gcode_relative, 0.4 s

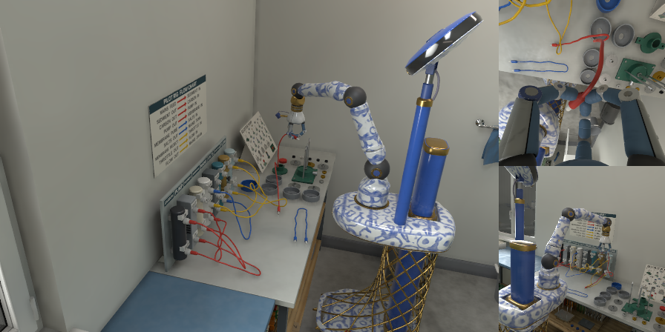R 477 -201 373, 3 -1 -100, -34 -94 0, 8, tips 0 -15 132, 8 8 130, -4 9 131. Base. Camera 175 1807 1158, 23 -87 -43, -96 -27 2

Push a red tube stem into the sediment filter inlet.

G91 G1 X0.4 Y22.1 Z105.3 A-4.9 B-3.6 C24.3 S17.2
